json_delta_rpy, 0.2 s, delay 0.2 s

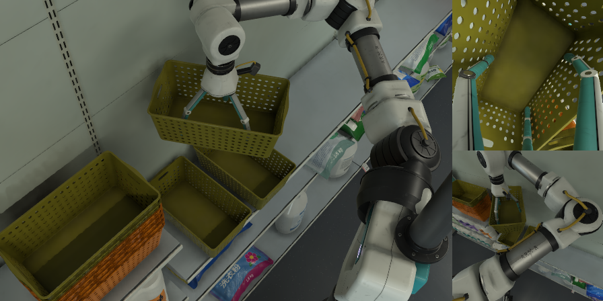R 440 -229 498, 1 0 -100, -21 98 0, 175, tips 0 -90 201, 83 47 199, -83 47 200. Base. Camera 162 447 1443, 20 -53 -82, -92 -39 2

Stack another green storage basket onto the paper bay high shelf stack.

{"arm": {"position": {"x": 6.4, "y": 28.7, "z": 26.8}, "rotation": {"roll": 0.1, "pitch": 0.0, "yaw": 6.5}, "index": {"index_x": 0.4, "index_y": 1.2, "index_z": 0.9}}}
